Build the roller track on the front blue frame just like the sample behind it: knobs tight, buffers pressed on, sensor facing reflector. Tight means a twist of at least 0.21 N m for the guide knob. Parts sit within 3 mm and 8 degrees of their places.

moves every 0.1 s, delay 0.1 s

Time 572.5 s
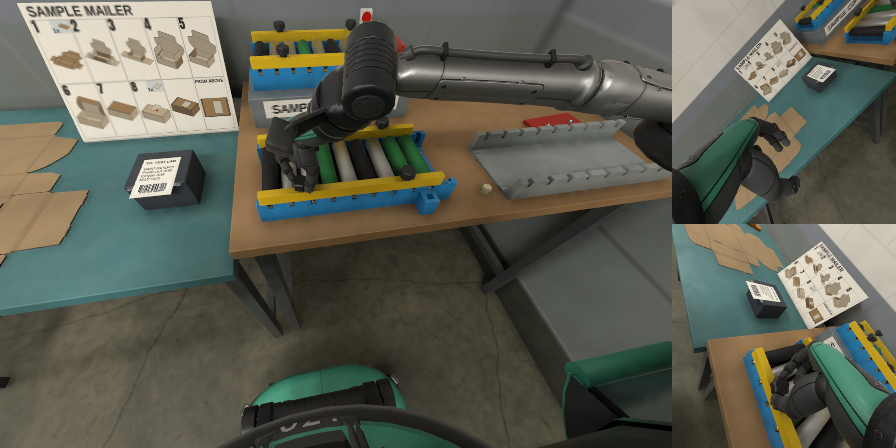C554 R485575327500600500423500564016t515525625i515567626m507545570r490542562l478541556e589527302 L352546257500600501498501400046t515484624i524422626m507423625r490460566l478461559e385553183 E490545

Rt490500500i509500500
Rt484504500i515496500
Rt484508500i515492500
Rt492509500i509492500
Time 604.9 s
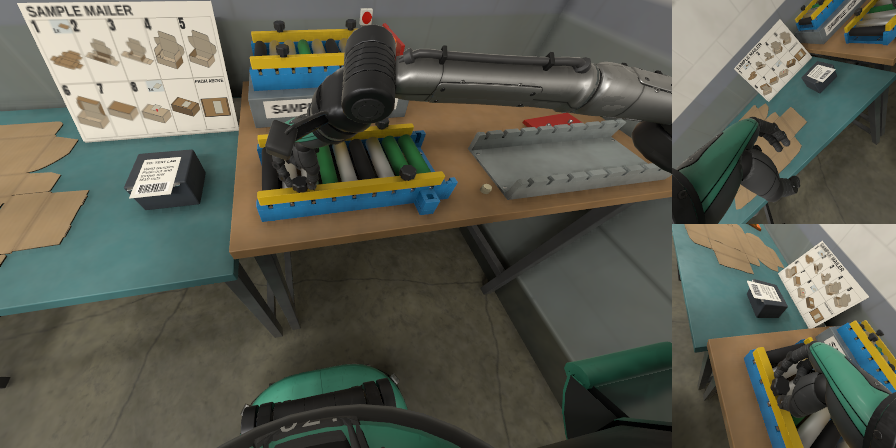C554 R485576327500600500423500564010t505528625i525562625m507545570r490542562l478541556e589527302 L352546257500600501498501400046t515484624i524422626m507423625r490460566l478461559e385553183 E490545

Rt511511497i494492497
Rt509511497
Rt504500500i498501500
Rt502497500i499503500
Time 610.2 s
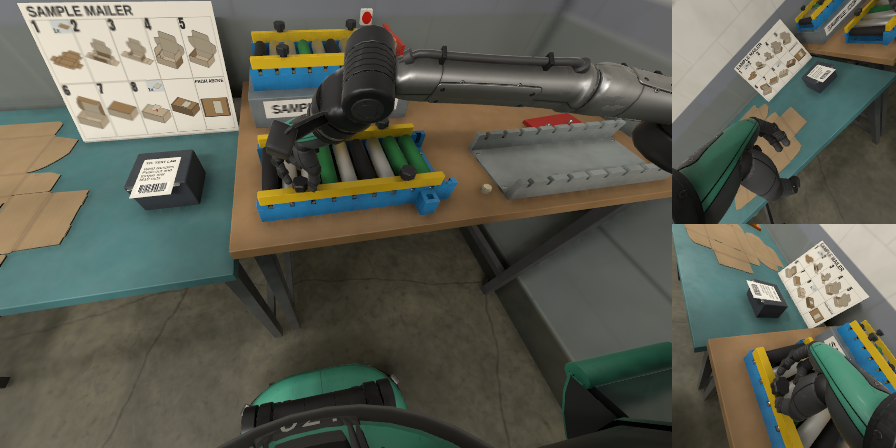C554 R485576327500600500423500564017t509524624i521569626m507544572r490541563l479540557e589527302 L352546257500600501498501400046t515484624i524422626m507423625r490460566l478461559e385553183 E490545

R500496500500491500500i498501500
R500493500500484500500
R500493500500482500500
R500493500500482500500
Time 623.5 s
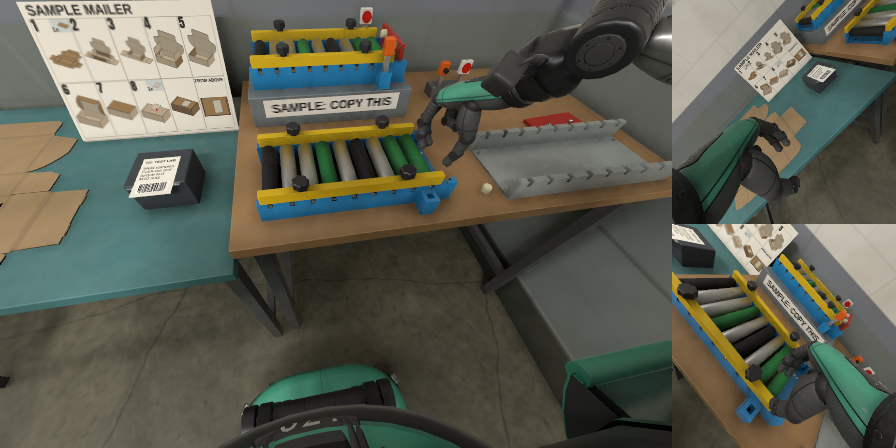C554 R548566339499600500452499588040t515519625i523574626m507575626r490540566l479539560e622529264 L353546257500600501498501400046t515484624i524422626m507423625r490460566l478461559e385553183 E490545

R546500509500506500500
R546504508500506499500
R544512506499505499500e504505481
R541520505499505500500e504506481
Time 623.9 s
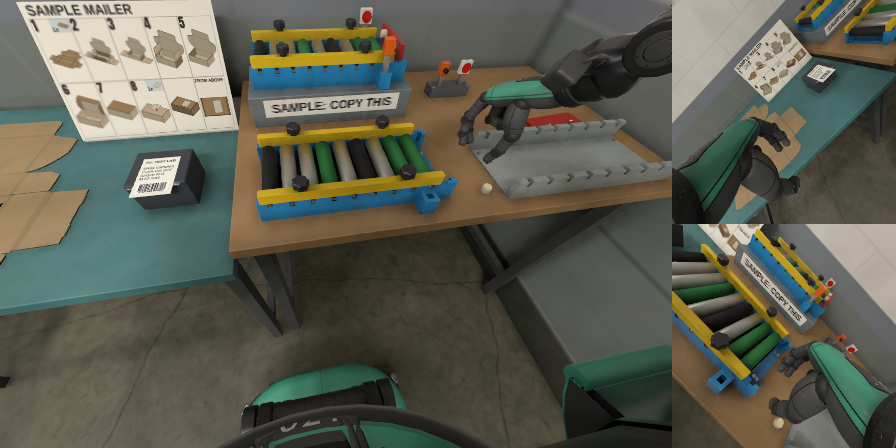C554 R568568343500600500460500592040t515519625i523574626m507575626r490540566l479539560e626530253 L353545257500600501498501400046t515484624i524422626m507423625r490460566l478461559e385553183 E490545

R538526504500505500500e504505482
R532527503501504499500e502503486
R525525502
R514520501500501500500
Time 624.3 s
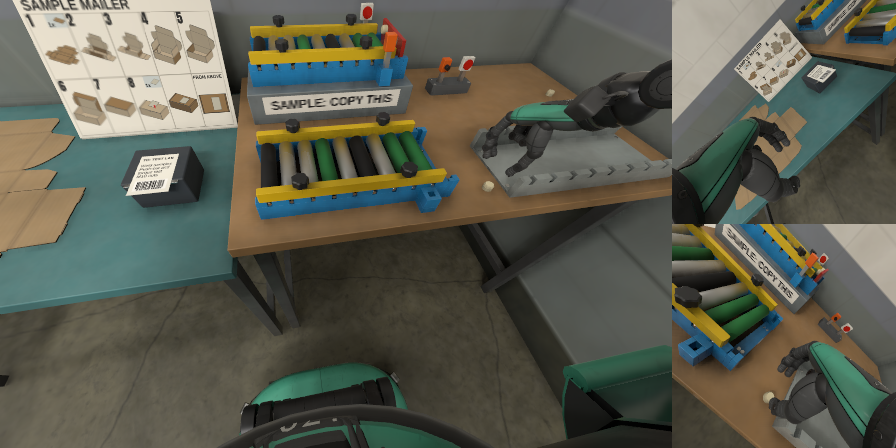C555 R583578344500600500466500594040t515519625i523574626m507575626r490540566l479539560e627531245 L353544257500600501498501400046t515484624i524422626m507423625r490460566l478461559e384552183 E490545

R504515501
R500508500
R500502500
hold
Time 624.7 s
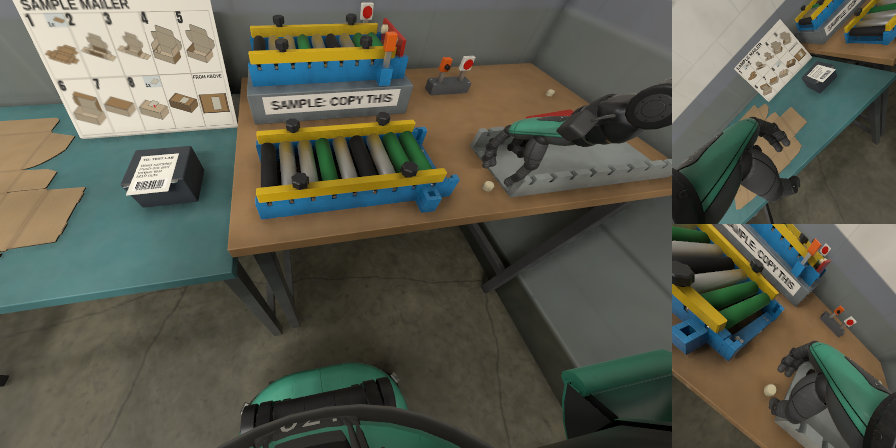C555 R586583344500600500466500594040t515519625i523574626m507575626r490540566l479539560e627531244 L353544257500600501498501400046t515484624i524422626m507423625r490460566l478461559e385552183 E490545

hold
R500502500t500501500i500499500m500499500
R500505500t500506499i500497499m499497499l500500499
R501508500t500502500i500498500m500498500
R502510500m500499500
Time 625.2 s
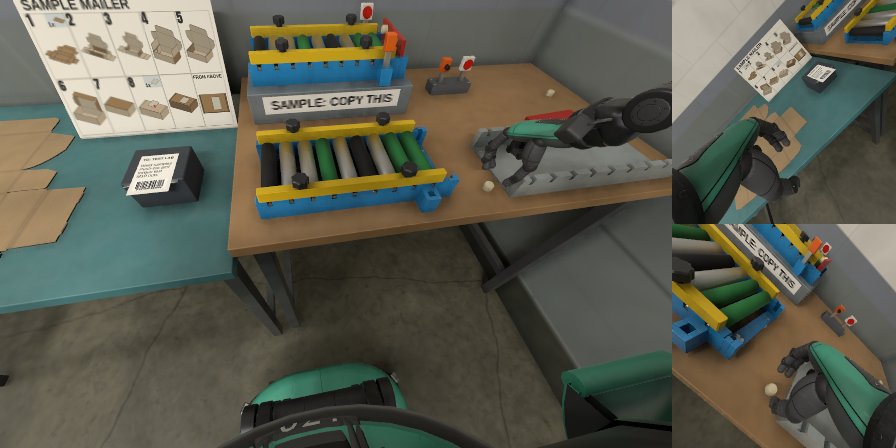C555 R586585344500600500466500594035t515522624i523572625m506573625r490540566l479539560e627531244 L353544257500600501498501400046t515484624i524422626m507423625r490460566l478461559e385552183 E490545

R502512501
R501513501t500499500
R500512501
R500510501
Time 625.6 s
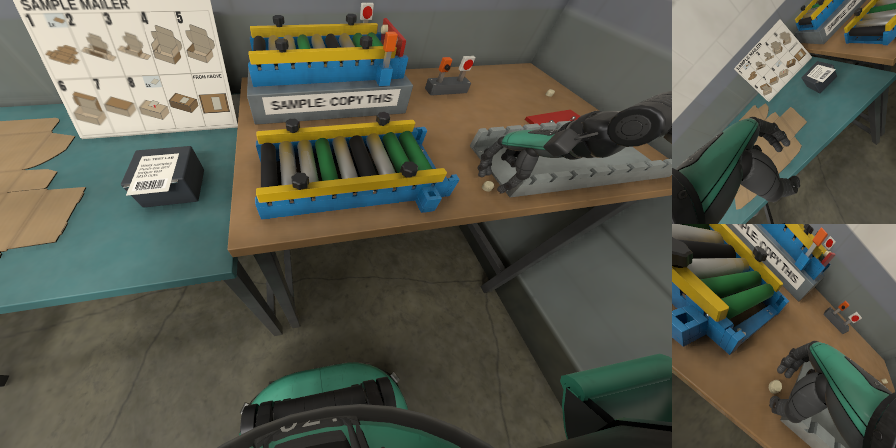C555 R586590345500600500466500594036t515522624i523572626m507573625r490540566l479539559e627531245 L353544257500600501498501400046t515484624i524422626m507423625r490460566l478461559e385552183 E490545

R500507500
R500505500
hold
hold
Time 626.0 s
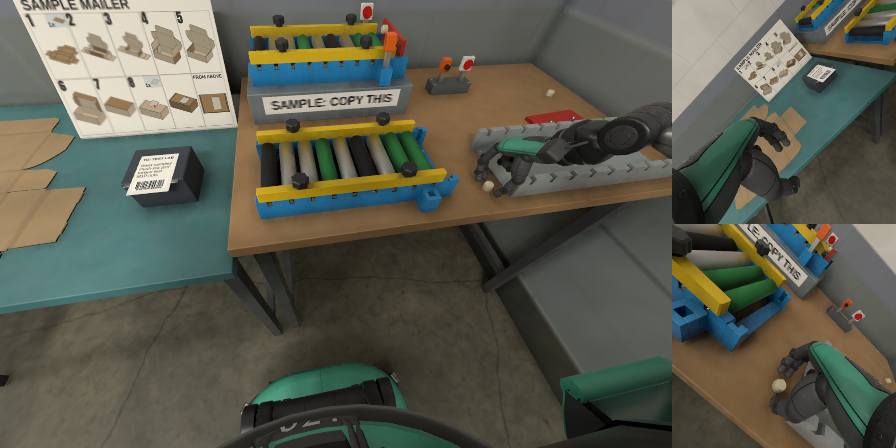C555 R586593345500600500466500594036t515521624i523572626m507573625r490540566l479539559e627531246 L353544257500600501498501400046t515484624i524422626m507423625r490460566l478461559e385552183 E490545

hold
Rt500505500i500495500m500495500
hold
Rt500505500i500494500m500495500
Rt500504500i500494500m500495500
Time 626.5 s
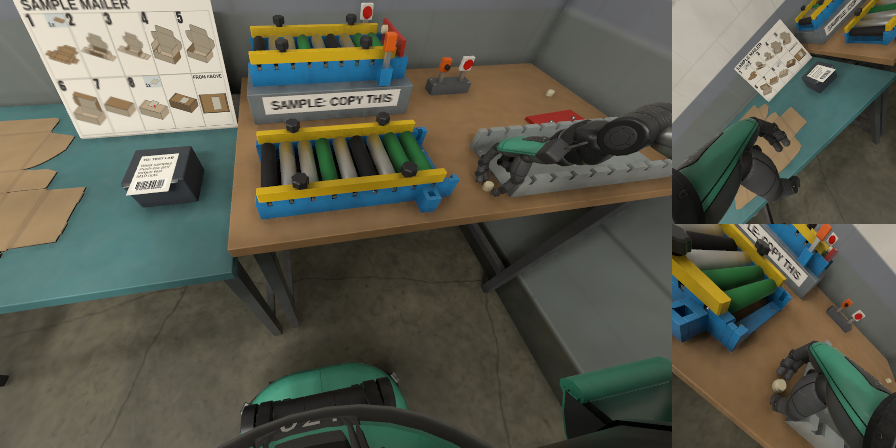C555 R586593345500600500466500594027t515525624i523568626m507568625r490540566l479539559e627531246 L353544257500600501498501400046t515484624i524422626m507423625r490460566l478461559e385552183 E490545

Rt500504500i500494500m500495500
Rt500504500i500494500m500495500
Rt500504500i500494500m500495500
Rt500504500i500494500m500495500
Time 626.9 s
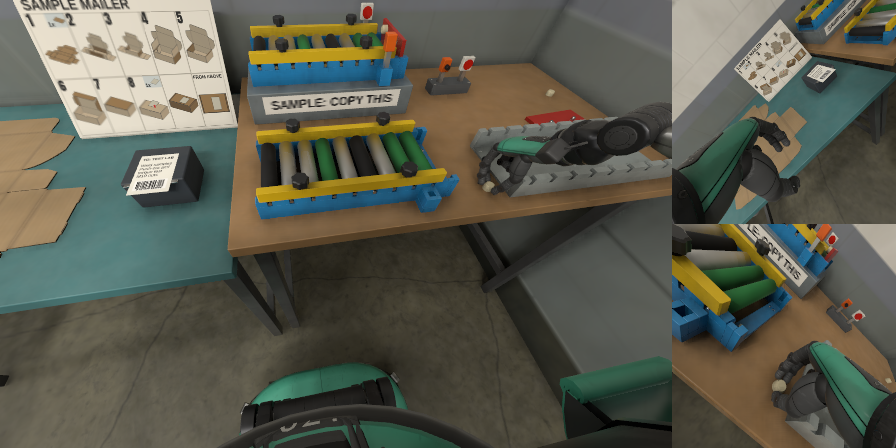C555 R586593345500600500466500594017t515530624i524561626m507563626r490540566l479539559e627531246 L353544257500600501498501400046t515484624i524422626m507423625r490460566l478461559e385552183 E490545

Rt500501499i500498499m500499499
Rt501510497i499496498m500496498r500500499
Rt502519494i498492497m499493496r500500497l500500498
Rt502524492i498489496m499490496l501500497
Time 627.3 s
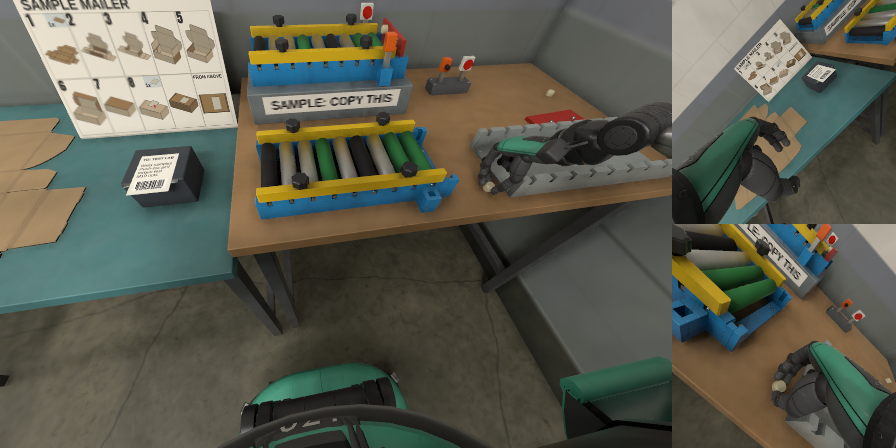C555 R586593345500600500466500594014t515531624i524558625m507561625r490540565l479539559e627531246 L353544257500600501498501400046t515484624i524422626m507423625r490460566l478461559e385552183 E490545

Rt502522492m499490495r500500497
Ri498488495m500489495r500500497l501501497
R500501500
Rr500500497l500500498
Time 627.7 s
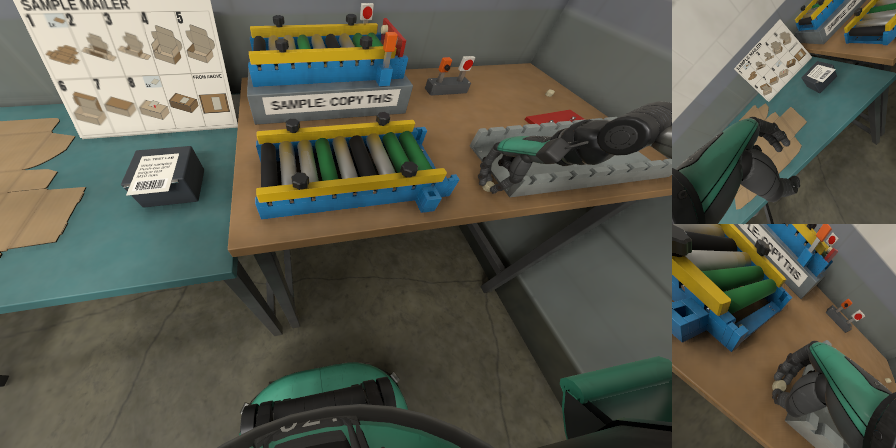C555 R586593345500600500466500594011t516533624i524557625m506560625r491540561l479539555e627531246 L353544257500600501498501400046t515484624i524422626m507423625r490460566l478461559e385552183 E490545

Ri498489496r500500497l500500498
R500498500
R501492500
R501485500i497490496r499501498l500501498
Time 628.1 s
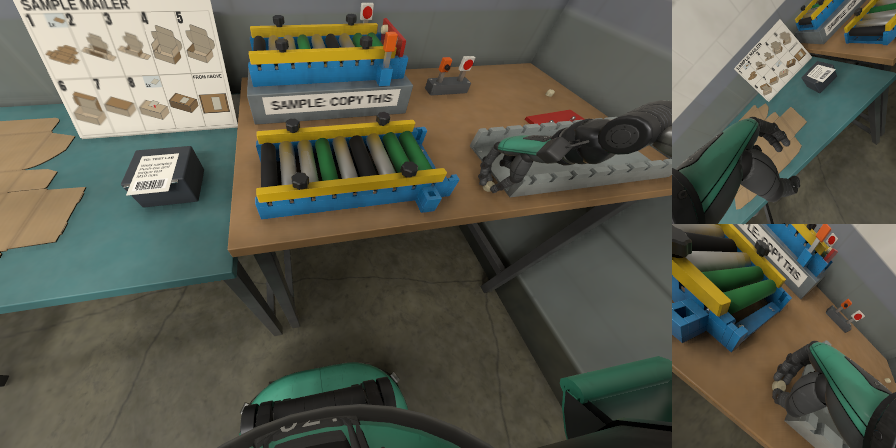C555 R586592345500600500466500594008t516534623i524555625m507560625r491540558l479540553e627531245 L353544257500600501498501400046t515484624i524422626m507423625r490460566l478461559e385552183 E490545

R500479500
R500476500t502509497m499496499
R500478500t502510496i499494498m499496499r500502499l500501499
R500483501500501500500t500491504i501503502m500504504r500500509l500498508
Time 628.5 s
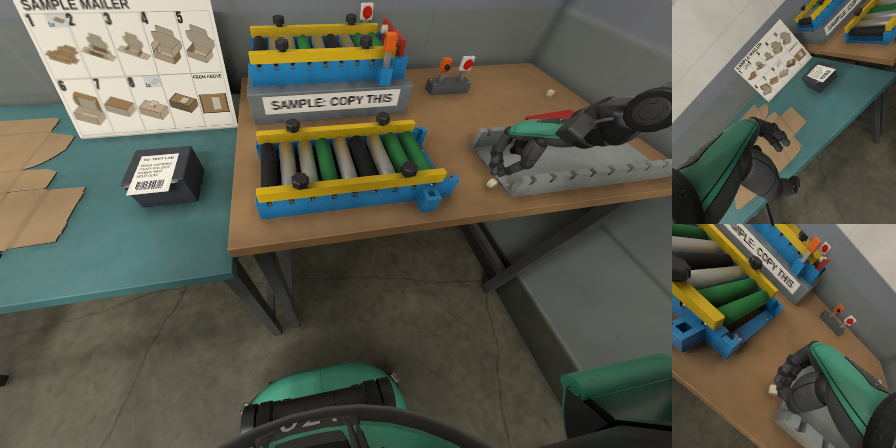C555 R586583345500600500466500594000t515544620i523552623m506552622r490541557l479541551e627531244 L353544257500600501498501400046t515484624i524422626m507423625r490460566l478461559e385552183 E490545

R500505500500500500500t500495504i501500502m501501503r500499510
Rt500497503i500499501m501500502
Rt500502501i500497500m500496500
Rt500503500i500498500m500499500
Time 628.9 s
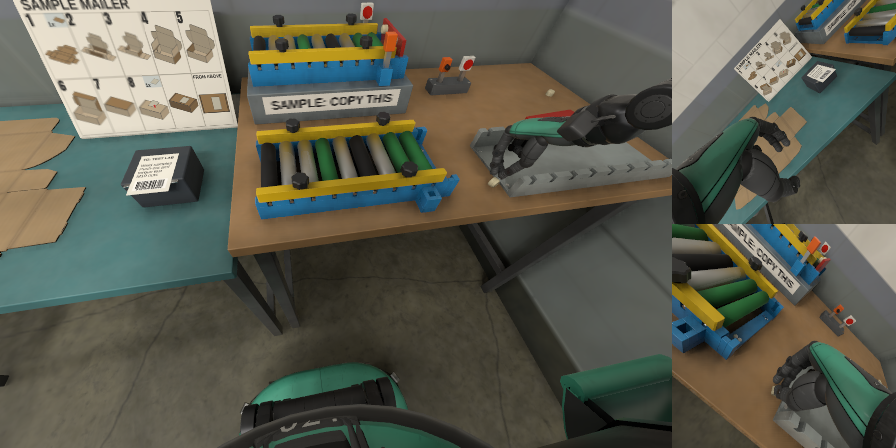C555 R586584345500600500466500594000t515540624i524552625m506553625r490540566l478539559e627531244 L353544257500600501498501400046t515484624i524422626m507423625r490460566l478461559e385552183 E490545

Rt501509497i499495498m500496498r500500499l500501499
R500499500t502517493i498491496m499493496r500500497l501501498
Rt502522490i497489495m499490494l501501497
Rt502520491m499491495r500500497
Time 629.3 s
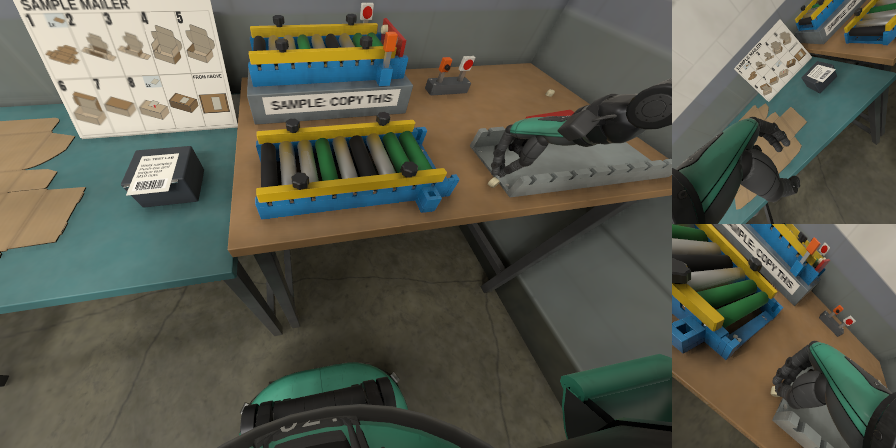C555 R586583345500600500467500594000t515544623i524550625m506550624r490540564l479539558e627531244 L353544257500600501498501400046t515484624i524422626m507423625r490460566l478461559e385552183 E490545

Rr500500497l500500498
Rm499492496r500500497l500500498
Rr500500497l500500498
Rr500500497l500501498
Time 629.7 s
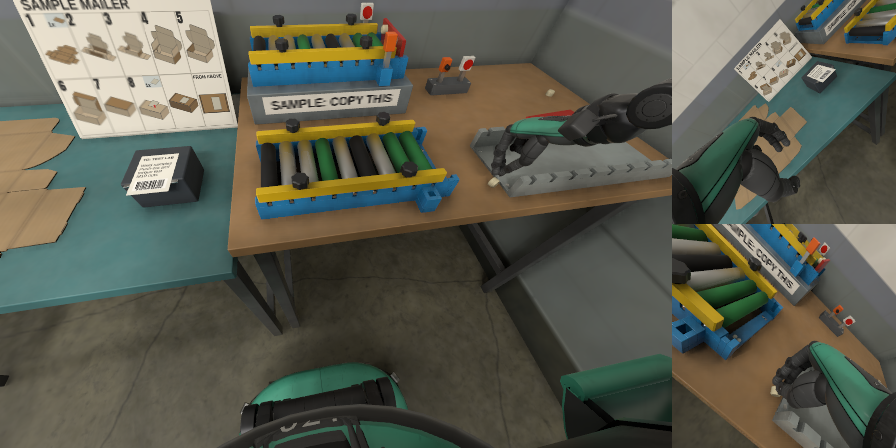C555 R586583345500600500467500594000t515545623i524550625m506550624r490540561l479540555e627531244 L353544257500600501498501400046t515484624i524422626m507423625r490460566l478461559e385552183 E490545

Rr500501497l500501498
Rt502516493i497493497
Rt501501500i500508503m499488489r500500499
Rt500476505i499529505m499487474r500500502l501499501
Rt497453502i494547500m499491460r500500504l501498503
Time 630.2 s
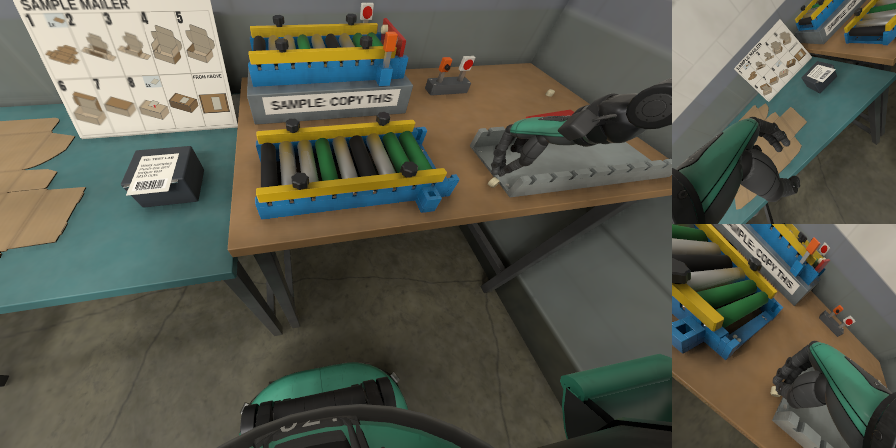C555 R586583345500600500467500594000t515544623i524552626m506549623r490541558l479541553e627531244 L353544257500600501498501400046t515484624i524422626m507423625r490460566l478461559e385552183 E490545

Rt497455500i494541497m500502463r500500504l501498503
Rt501467496i495523496m501505481r500500506l500499505
Rt502482497i496514496m502503494
Rm501502497r500500502
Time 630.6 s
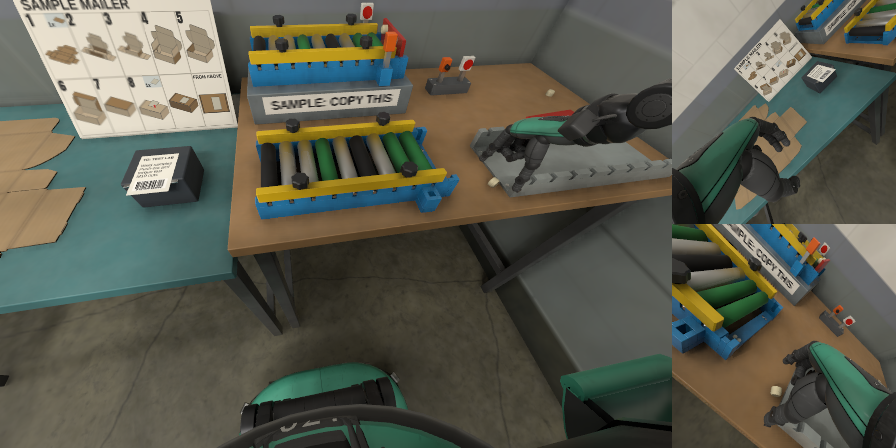C555 R586583345500600500466500594057t514497625i518597627m505542578r490540563l479539556e627531244 L353544257500600501498501400046t515484624i524422626m507423625r490460566l478461559e385552183 E490545

Rm501502497r500500501
R500499500500501500500t500508501i499496500l500500501
R500498500500503499500t500514501i500488501
R500497500500506499500t500516501i500488501
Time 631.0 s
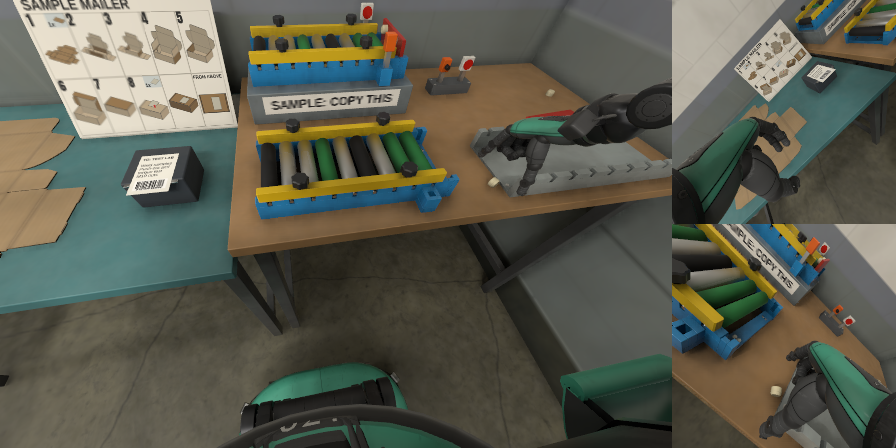C555 R586583345500600500467500594068t515490623i515603625m506544575r490540566l479539559e627531244 L353544257500600501498501400046t515484624i524422626m507423625r490460566l478461559e385552183 E490545

R500497501500509499500t500513500i500488500
R501496501500512498500t499513500i499487500
R501495501500513498500t500514500i500488500
R501495501500514498500t500512500i500488500
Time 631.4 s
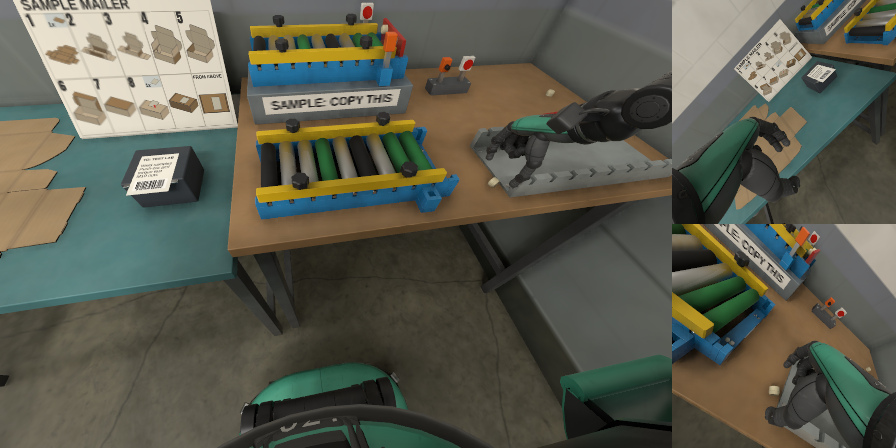C555 R587582345502600500480500598041t515509624i515586625m506544575r490540566l479539560e627530245 L353544257500600501498501400046t515484624i524422626m507423625r490460566l478461559e385552183 E490545

R500495501501514497500t500501500i500498500
R500496501500514497500i500499500
R501497501500514497500t500501500i500496500
R501497502500514497500i500495500
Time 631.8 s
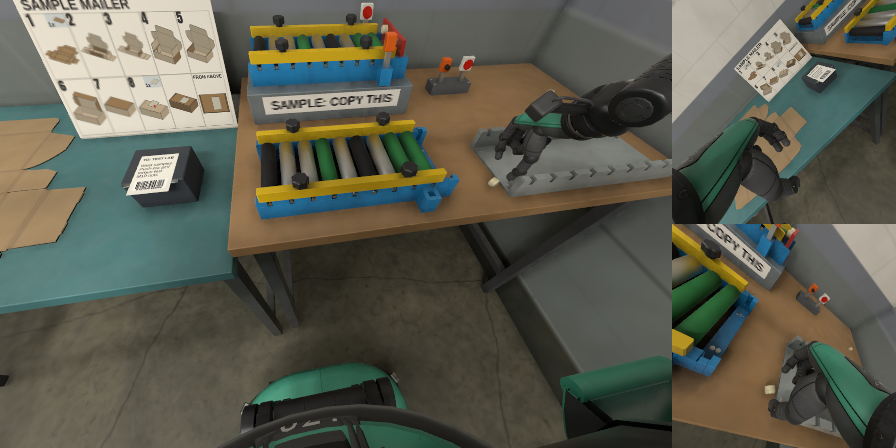C555 R587580346505600500501500600029t515516624i515578625m506544575r490540566l479539560e627530247 L353544257500600501498501400046t515484624i524422626m507423625r490460566l478461559e385552183 E490545

R500498502500514498500t500505500i500496500
R500499502500514498500i500497500
R500499502499514498500t500499500i500499500
R500500502499514498500t500501500i500498500
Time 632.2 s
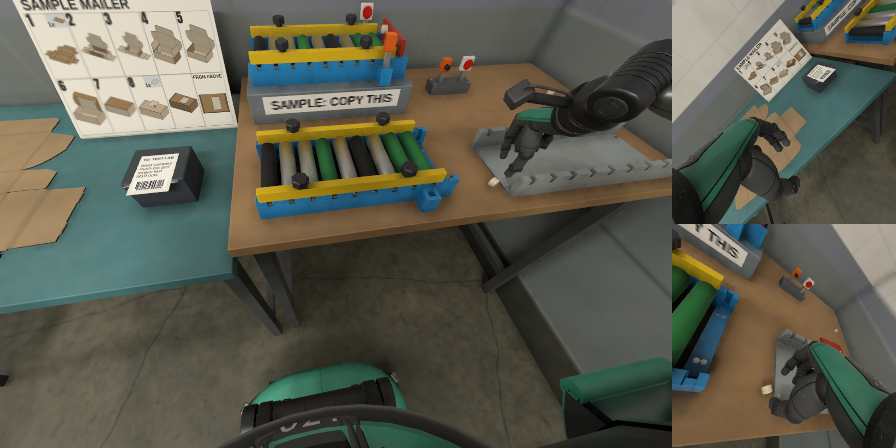C555 R587579346508600498522500598023t515520624i515573625m507544575r490540566l479539560e626531252 L353544257500600501498501400046t515484624i524422626m507423625r490460566l478461559e385552183 E490545

R500501502499514497500i500501500
R500501502499515497500
R500502502499515498500i500501500
R500503502498514498500
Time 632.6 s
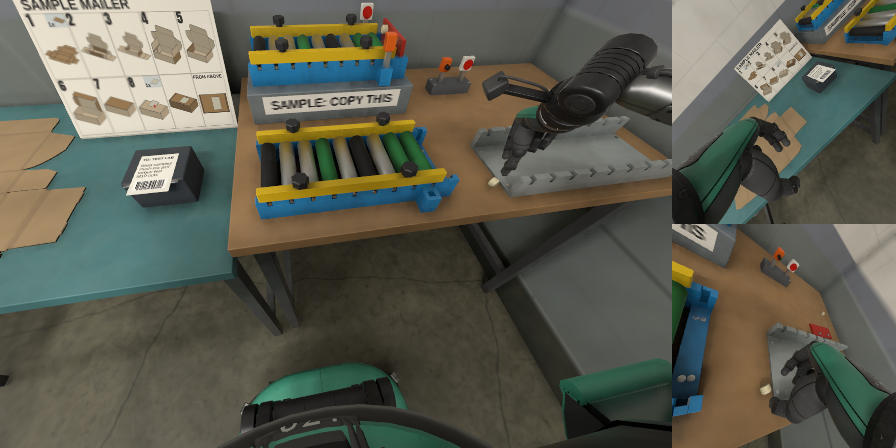C555 R588579347511599495543500590022t515521624i515573625m507544575r490540566l479539560e624531259 L353544257500600501498501400046t515484624i524422626m507423625r490460566l478461559e385552183 E490545

R500503503498514498500
R500503503499513498500
R500503502499512498500
R500503502499510498500
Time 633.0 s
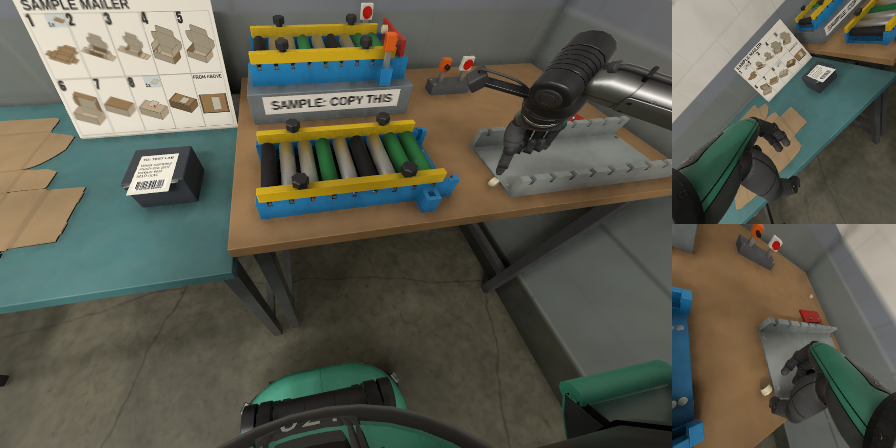C555 R588581348512599491561500579022t515521624i515573625m507544575r490540566l479539560e621532266 L353544257500600501498501400046t515484624i524422626m507423625r490460566l478461559e385552183 E490545

R500502502499508499500
R500502501500505499500
R500501501500502499500
hold
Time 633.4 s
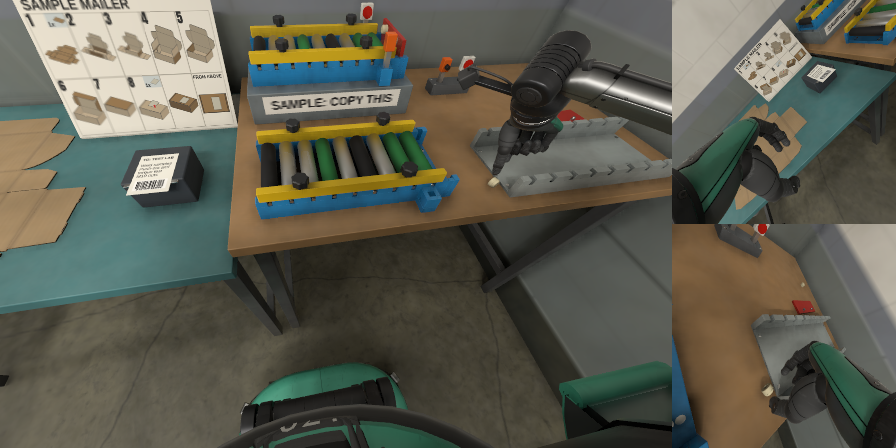C555 R588582349512599488570500571022t515521624i515573625m507544575r490540566l479539560e619533271 L353544257500600501498501400046t515484624i524422626m507423625r490460566l478461559e385552183 E490545

hold
R501506499t500501500i500499500
R502512499t500502500i500498500e501498498
R502515498t500506499i500494499m500500498r500500499l500501499
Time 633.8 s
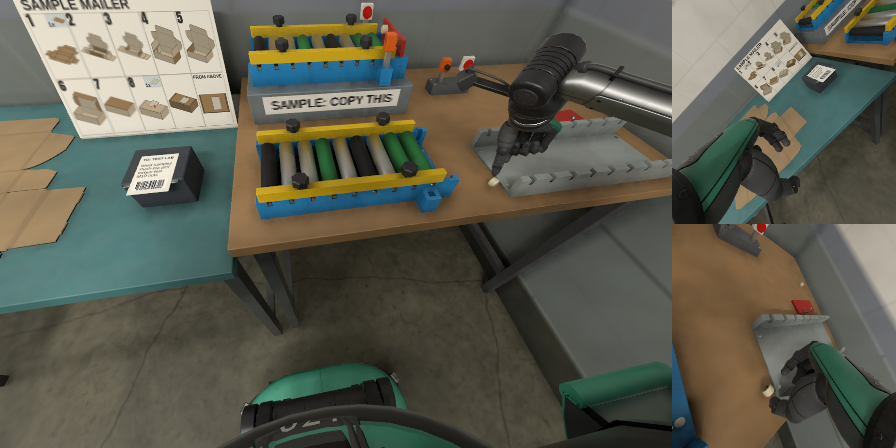C555 R588583349513598488571500571022t515521624i515573625m507544575r490540566l479539560e619533271 L353544257500600501498501400046t515484624i524422626m507423625r490460566l478461559e385552183 E490545

R502513498t499500500i500499500m499500500r500500501l500501500
R501509498t500504499i500496499m500500499r500500499
Rt500500501i499500500m500500501r500500501
R500500500t500502500i500497500r500500499
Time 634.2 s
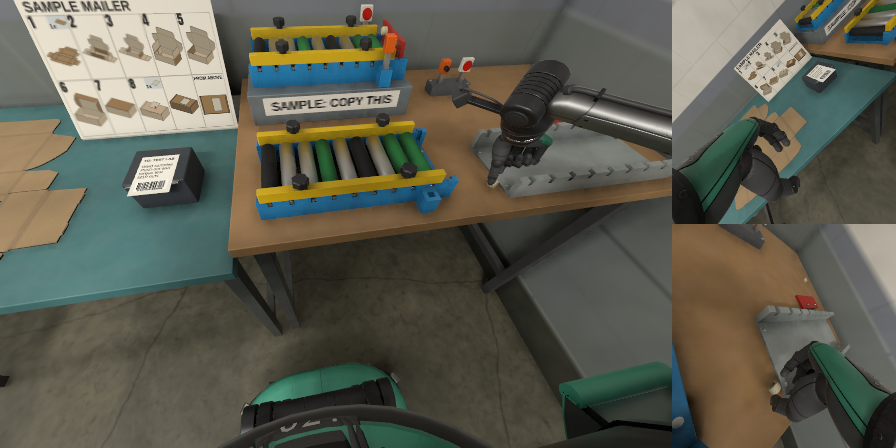C555 R588589348513598488571500571017t515524624i515569625m506544574r490540566l479539559e619534271 L353545257500600501498501400046t515484624i524422626m507423625r490460566l478461559e385552183 E490545

Rt501506499i501494499m500500498r500500498l500500498
Rt500499500i500500501m500500501r500500501l500499500
R501501500t500498500m500500501r500500501
R501502500500501501500i499504501l500500501
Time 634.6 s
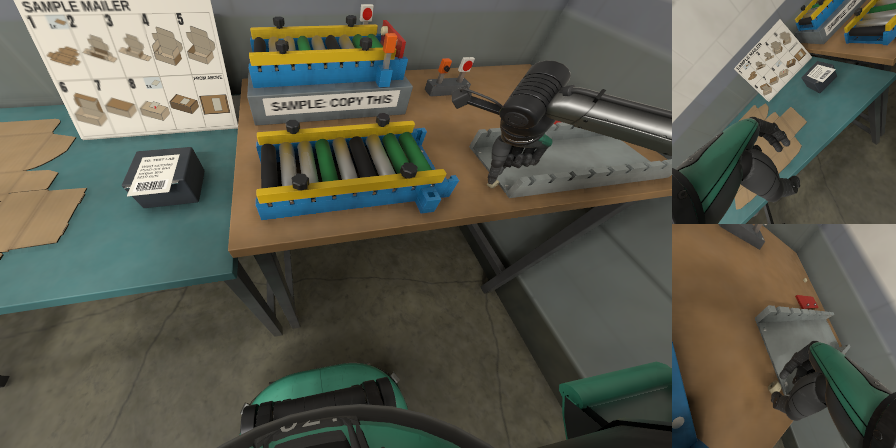C555 R588589348513598488571500571011t516528624i516565625m506544573r490540565l479539559e619534271 L353545257500600501498501400046t515484624i524422626m507423625r490460566l478461559e385552183 E490545

R501503500
R501504500500500500500
R501505500
R500506500
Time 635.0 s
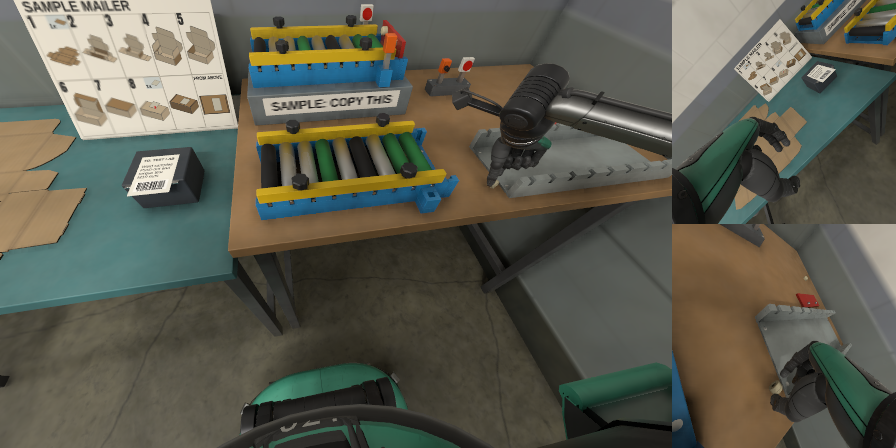C555 R589590348512599488571500570016t515525624i515569626m506544574r490540566l479539559e619534270 L353545257500600501498501400046t515484624i524422626m507423625r490460566l478461559e385552183 E490545

R500506499
R501504499
R501502499
R500502500
